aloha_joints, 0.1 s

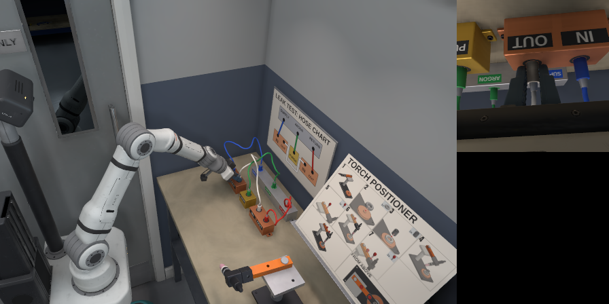R joints -28 31 102 -67 15 82, 684 265 910, 67 8 -74, -12 99 0, 15. Torso joints 407. Camera 261 -825 1975, 25 74 -62, 95 -30 4
[-0.482, 0.541, 1.783, -1.168, 0.266, 1.424, 0.13, 0.407]

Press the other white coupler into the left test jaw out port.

[-0.482, 0.539, 1.783, -1.161, 0.268, 1.417, 0.23, 0.407]
